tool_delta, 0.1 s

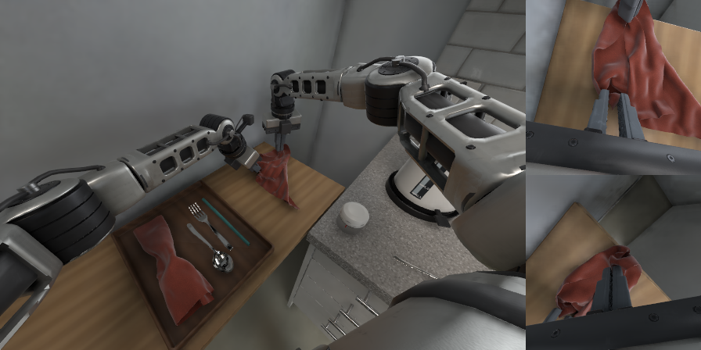R 57 404 543, -1 100 0, 96 1 27, 2. L -28 414 452, 35 86 36, 71 0 -70, 14. Base. Head -22 45. Camera 441, 0 71 71, 100 0 0

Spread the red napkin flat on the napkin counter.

R500500500500500500498 L500500500500500500502 B500500500 E500500
